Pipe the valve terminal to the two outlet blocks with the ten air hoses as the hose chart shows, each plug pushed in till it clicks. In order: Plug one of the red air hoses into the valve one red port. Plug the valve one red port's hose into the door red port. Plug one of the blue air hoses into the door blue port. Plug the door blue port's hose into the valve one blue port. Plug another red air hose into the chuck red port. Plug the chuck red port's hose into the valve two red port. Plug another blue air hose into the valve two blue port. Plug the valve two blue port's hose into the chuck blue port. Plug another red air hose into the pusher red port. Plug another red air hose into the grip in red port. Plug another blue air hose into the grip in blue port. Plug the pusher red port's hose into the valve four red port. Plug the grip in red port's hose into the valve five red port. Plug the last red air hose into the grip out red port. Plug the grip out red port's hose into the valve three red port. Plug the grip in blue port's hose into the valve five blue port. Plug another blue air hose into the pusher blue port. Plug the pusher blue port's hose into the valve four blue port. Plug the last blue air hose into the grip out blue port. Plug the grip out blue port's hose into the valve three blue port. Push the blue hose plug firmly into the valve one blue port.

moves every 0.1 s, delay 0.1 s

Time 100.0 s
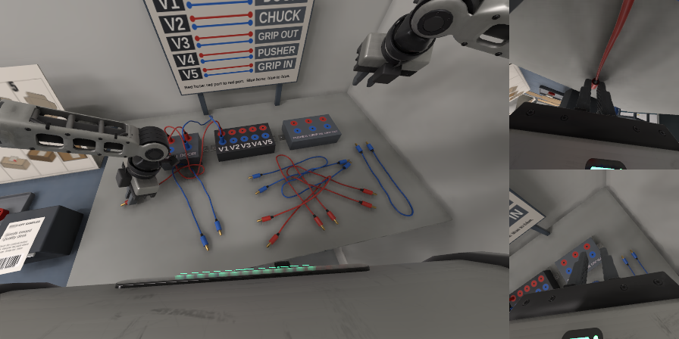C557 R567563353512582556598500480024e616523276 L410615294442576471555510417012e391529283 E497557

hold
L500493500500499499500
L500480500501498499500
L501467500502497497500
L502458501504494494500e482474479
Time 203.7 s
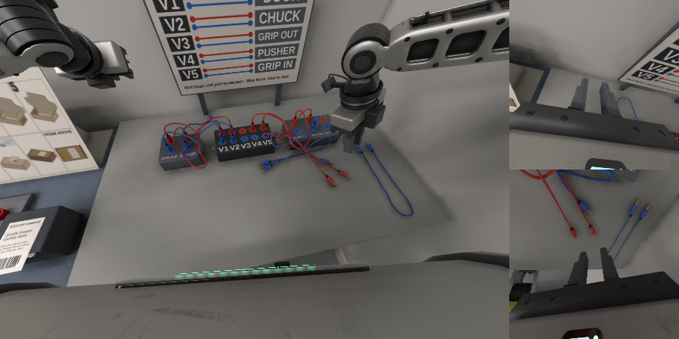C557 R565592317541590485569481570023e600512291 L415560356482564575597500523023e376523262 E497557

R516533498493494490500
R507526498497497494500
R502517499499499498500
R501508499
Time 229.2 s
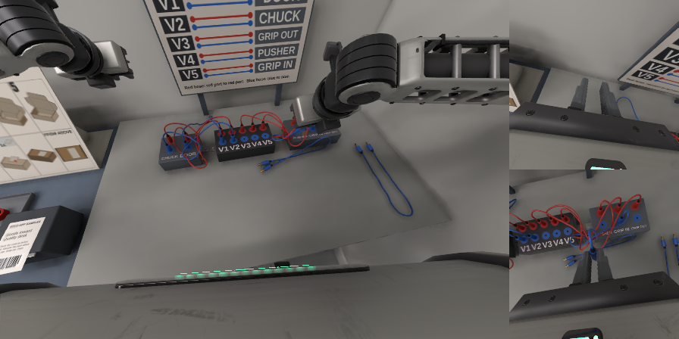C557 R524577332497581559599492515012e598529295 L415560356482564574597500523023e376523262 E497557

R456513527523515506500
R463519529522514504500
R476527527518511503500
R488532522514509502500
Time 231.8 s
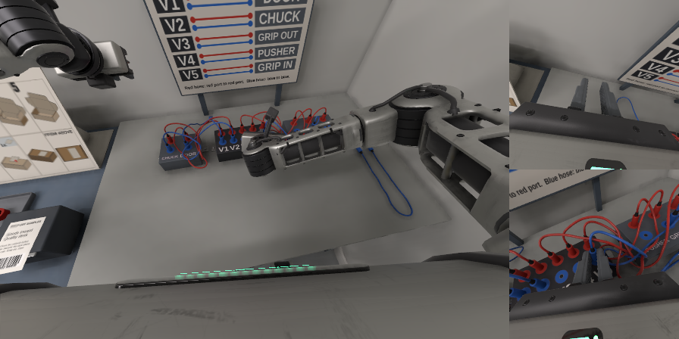C557 R507602349512548587599497489012e568550305 L415560356482564575597500523023e376523262 E497557

R500499500498500500500
R500498501
hold
hold
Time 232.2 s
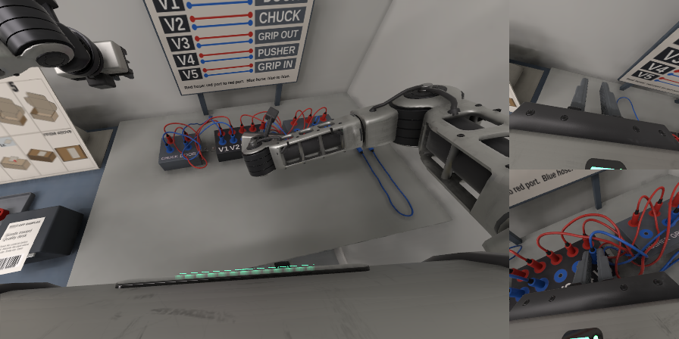C557 R507602348512550586599496489012e568550305 L415560356482564574597500523023e376523262 E497557

hold
R501497500500500500500
R501496500
hold
hold
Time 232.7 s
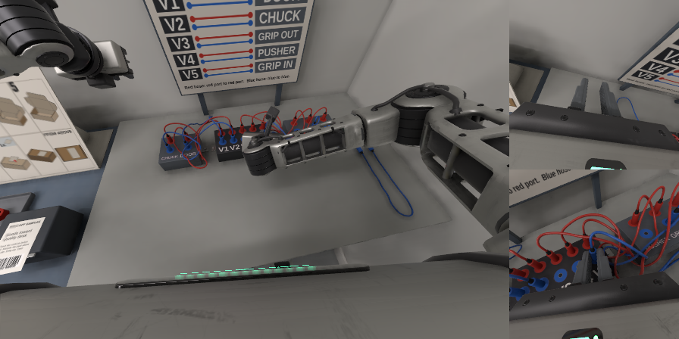C557 R507602348511551585599497489012e569550305 L415560356482564574597500523023e376523262 E497557

R501496500504500499500
R501497499507500500500
R500498499506501500500
hold
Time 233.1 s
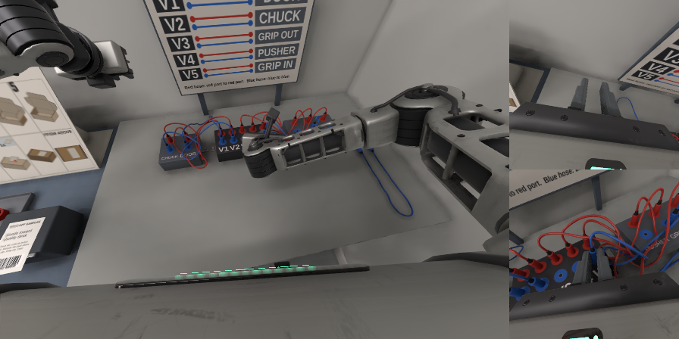C557 R507602348511547588599497489012e568551305 L415560356483564574597500523023e376523262 E497557

hold
hold
R501501500
R501503499
R501506499
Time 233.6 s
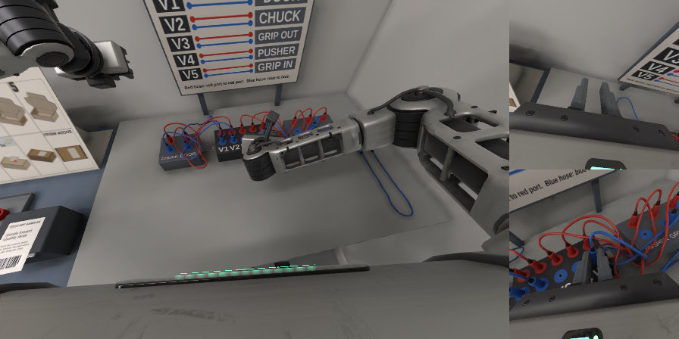C557 R507602348512545588599498488012e568551305 L415560356482564574597500523023e376523262 E497557

R500508499
R500510499
R501511498
R501509498
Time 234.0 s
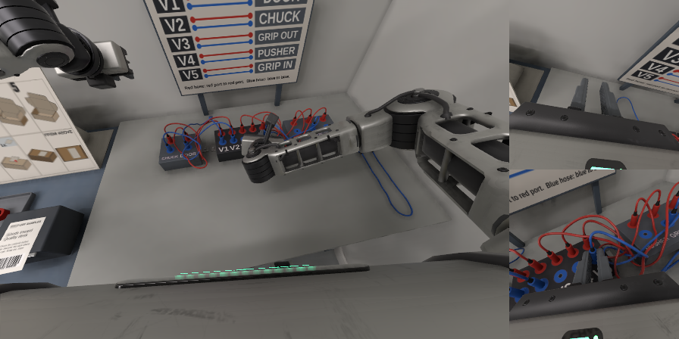C557 R507603348512544589599498488012e567552305 L415560356482564575597500523023e376523262 E497557

R500507498
hold
R500507498498499500500
hold
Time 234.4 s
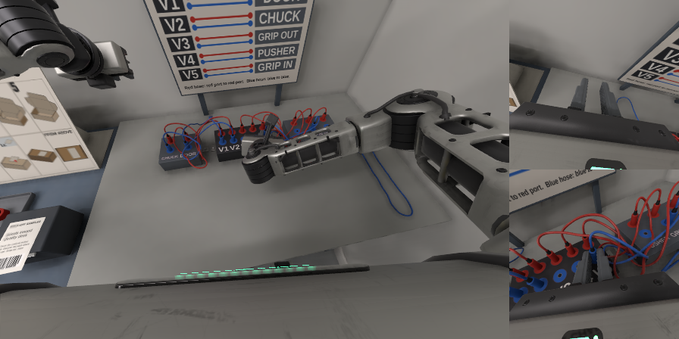C557 R507603348512543589599498488012e567552305 L415560356482564575597500523023e376523262 E497557

hold
R500498499499500500500
R501490499500500500500
R501489499
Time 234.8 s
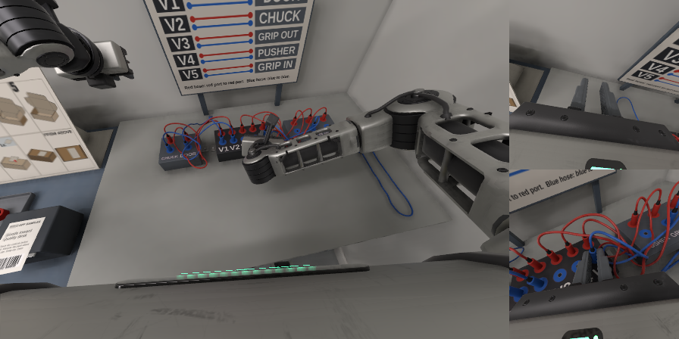C557 R507601348511544589599498488012e568551304 L415560356483565574597500523023e376523261 E497557

R500492499
R500499499
hold
hold
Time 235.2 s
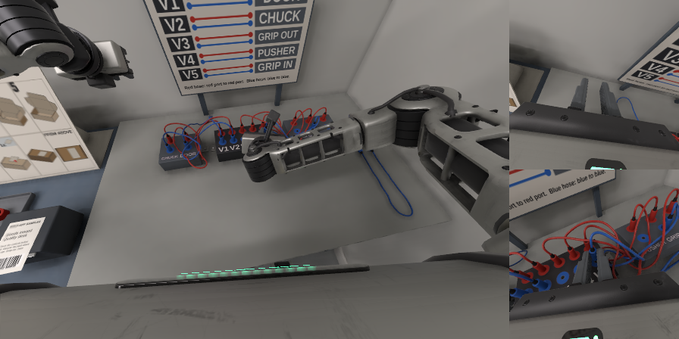C557 R507600348512543590599498488012e568551305 L415560356482564574597500523023e376523262 E497557

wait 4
R500501500
hold
R499501501
R499503501
R500505500
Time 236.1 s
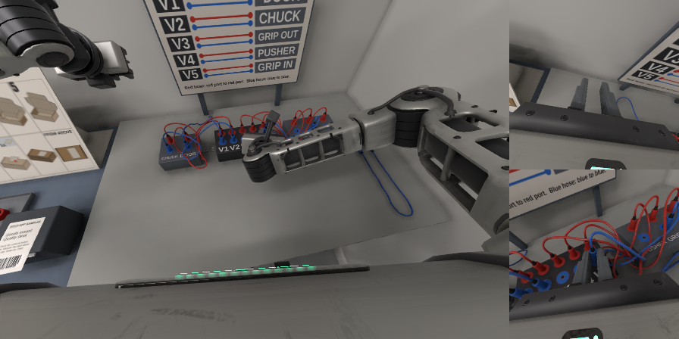C557 R507600348512543589599498488012e567551305 L415560356482564574597500523023e376523262 E497557

R500507500
R500508500
R500508500
R500509500
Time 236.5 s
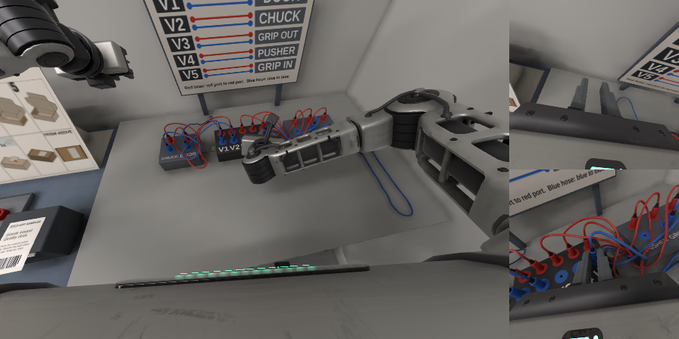C557 R507602348512542590599498488012e567552305 L415560356482564575597500523023e376523262 E497557

R500511500
R500512499
R500512499
R500513499
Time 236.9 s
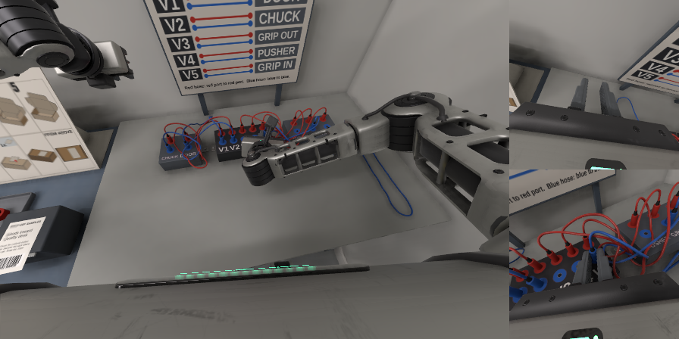C557 R507603348512540591599498488012e566553305 L415560356482564575597500523023e376523262 E497557

R500501501499500500500
R500501500497499500500
hold
hold
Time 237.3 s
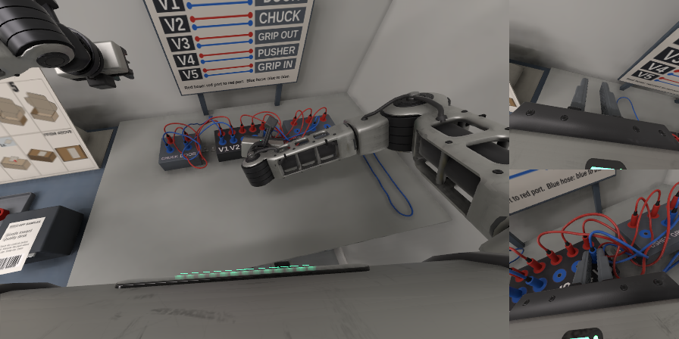C557 R507603348512542590599497488012e567553304 L415560356482564574597500523023e376523262 E497557

hold
hold
R500500499498500500500
R500499500
hold
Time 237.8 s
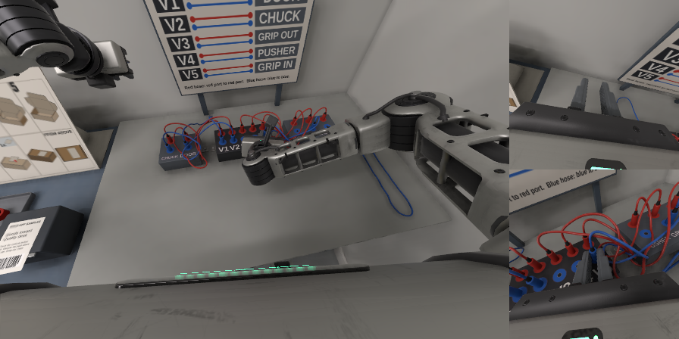C557 R507603348512544589599497488012e567552305 L415560356482564574597500523023e376523262 E497557

hold
hold
hold
R500498500
hold
hold
R500500500500500500500
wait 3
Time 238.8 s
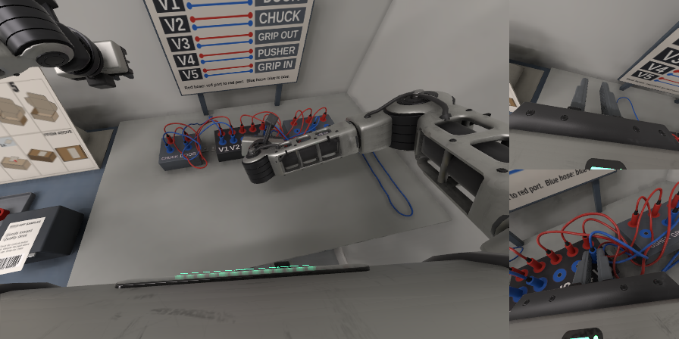C557 R507603348512544589599497488012e567552305 L415560356482564574597500523023e376523262 E497557

R500500500500500500514
R500500500500500500511
hold
hold
R500498495501500500500
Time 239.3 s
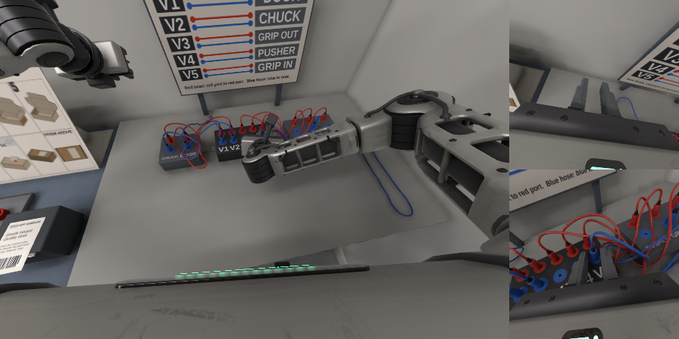C557 R507603348512544589599497488023e567552305 L415560356482564574597500523023e376523262 E497557

R499491485
R497485475499500501500
R497482468496501501500
R497484468490504501500
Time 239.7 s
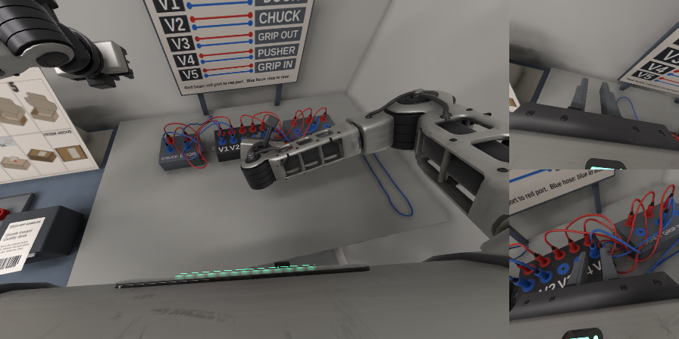C557 R506597338512546588599498488023e567552305 L415560356482564574597500523023e376523262 E497557

R497491476482506503500
R498497483476508504500
R500500485474508505500
R499500485474508506500e503490503
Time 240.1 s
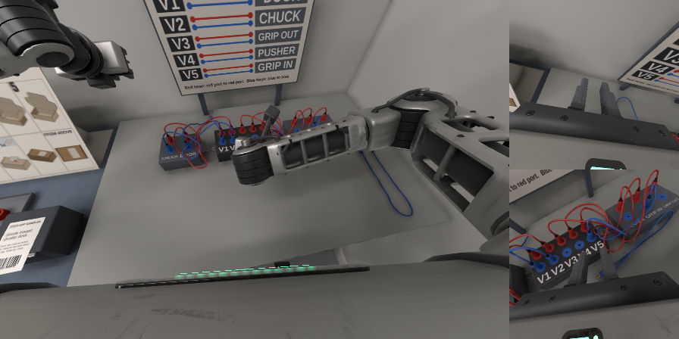C557 R505595329517572567598498478023e567552305 L415560356482564574597500523023e376523262 E497557

R499499485475509507500e503479506
R499497485475510508500e505474506
R499497484475510509500e508485502
R498496484476510509500e509497499
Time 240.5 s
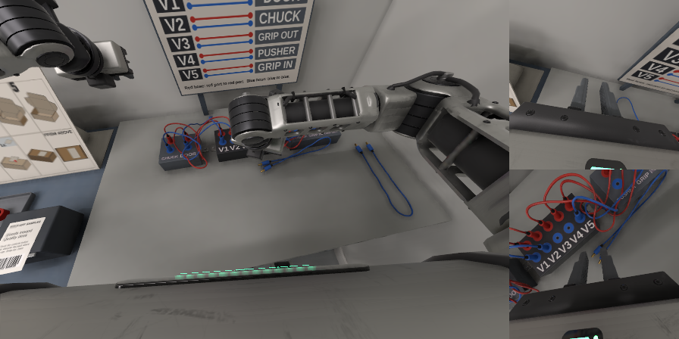C557 R505594323515592537594498467023e569544307 L415560356482564574597500523023e376523262 E497557

R498496484476510510500
R499495485477510511500
R501497490478511512500
R503499495479512513500
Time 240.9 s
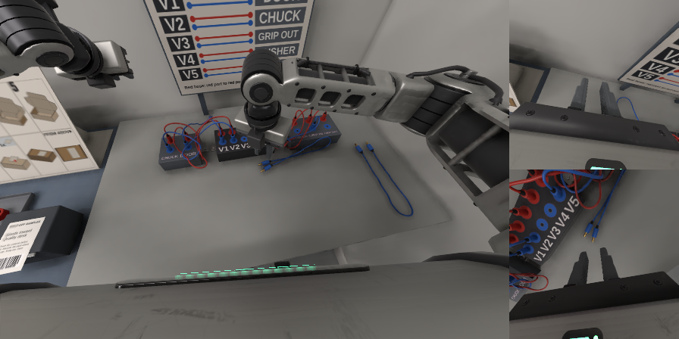C557 R505592316500600497587499451023e575547304 L415560356483564574597500523023e376523262 E497557

R505501501480513514500
R506502506481514514500
R507502510483515514500
R507505512485517514500
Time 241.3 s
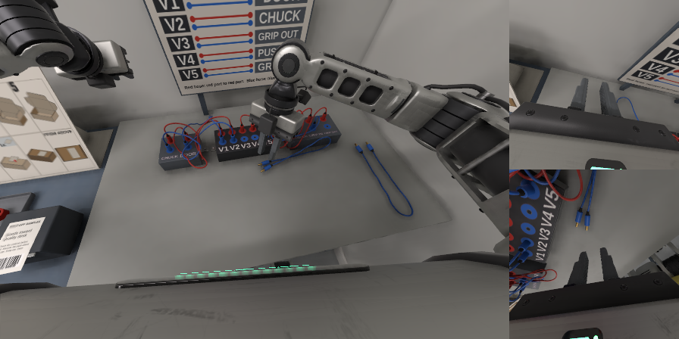C557 R507592318475593472575500434023e583553299 L415560356483564574597500523023e376523262 E497557

R506513511488518513500
R505519509492516510500e513520483
R502520505496510506500
R500516502499505502500
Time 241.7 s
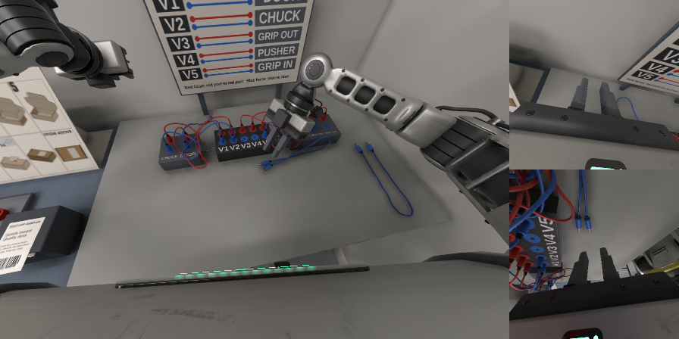C557 R509598322456583467559500419023e588560293 L415560356483564574597500523023e376523262 E497557

R499508500
R500502500500500500500
hold
hold
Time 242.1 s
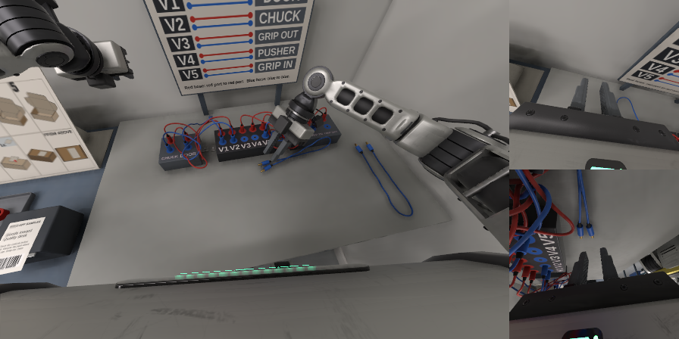C557 R509601322454583468557500418023e588561292 L415560356482564574597500523023e376523262 E497557

R504503500500505500500
R508505501500511500500
R511506501500514500500
R510506502500513500500
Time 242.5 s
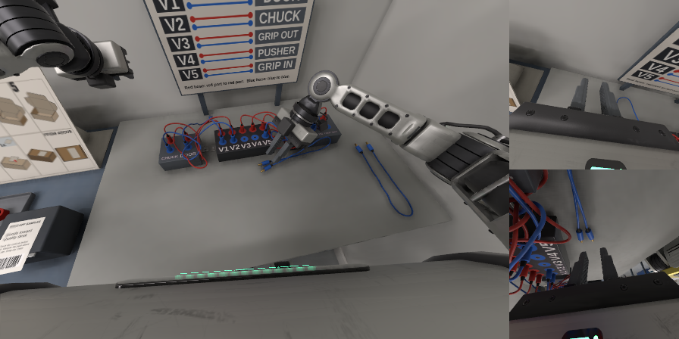C557 R512603322450583475545500411023e593562289 L415560356483564574597500523023e376523262 E497557

R506513501500508500500
R501520501
R500522501
R500520500
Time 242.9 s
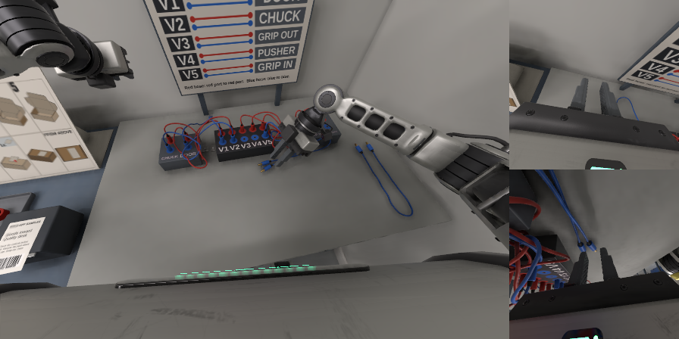C557 R513611323448583478539500408023e594565286 L415560356483564574597500523023e376523262 E497557

R501516499
R500510500
R500506500
R500503499
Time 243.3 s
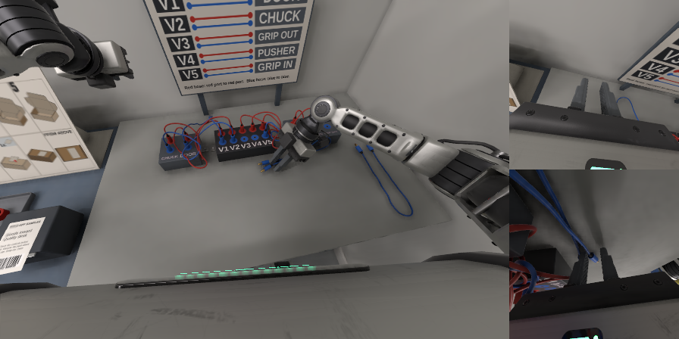C557 R513616323448583478539500408023e594567285 L415560356482564574597500523023e376523262 E497557

R502501496
R503500493
R504500491
R504499489
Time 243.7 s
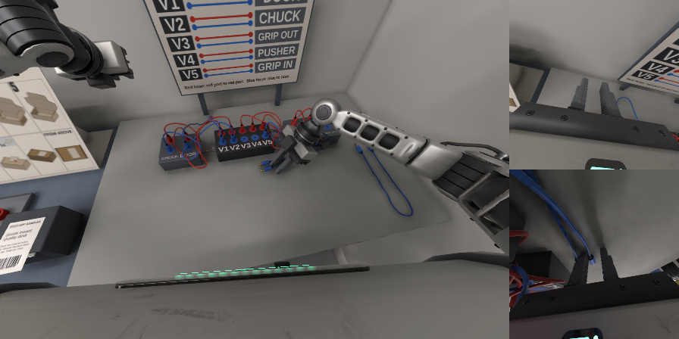C557 R514616320448583478539500408023e596567283 L415560356482564574597500523023e376523262 E497557

R503492492
R500484497500499500500
R497476500500492500500
R494473499500485500500
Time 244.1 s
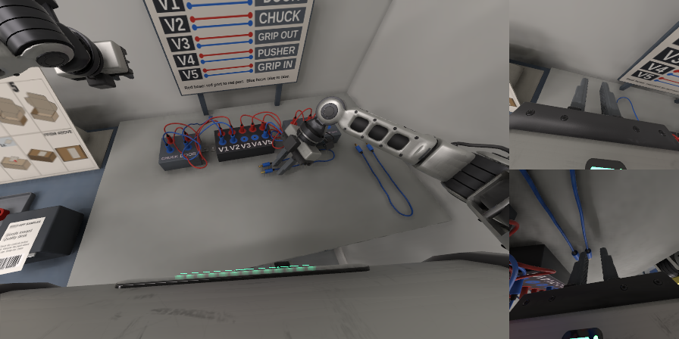C557 R515610318450583476544500410023e597564284 L415560356482564574597500523023e376523262 E497557

R492478499500482500500
R492487498499482500500
R493493498499487500500
R496496499500492500500
